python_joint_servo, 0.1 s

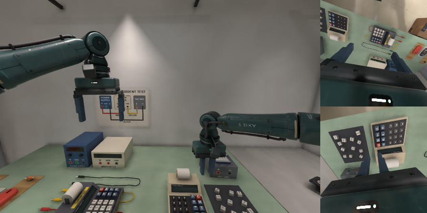R joints 118 36 -118 87 -67 81 -137, 514 -209 171, 0 0 -100, 0 100 0, 24. L joints 127 24 -93 64 117 -115 45, 485 160 407, 0 0 -100, 0 100 0, 110. Torso joints 378. Base. Camera 122 -5 512, 98 -5 -20, -5 -100 0
right.servo_j([2.060, 0.633, -2.065, 1.513, -1.167, 1.422, -2.391])
right.gripper.move(0.024)
left.servo_j([2.217, 0.416, -1.621, 1.111, 2.035, -2.012, 0.788])
left.gripper.move(0.110)
torso.move(0.378)
base.move(0.000, 0.000, 0.000)

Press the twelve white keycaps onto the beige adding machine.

right.servo_j([1.951, 0.585, -2.079, 1.416, -1.210, 1.345, -2.431])
left.servo_j([2.218, 0.417, -1.620, 1.112, 2.035, -2.012, 0.789])
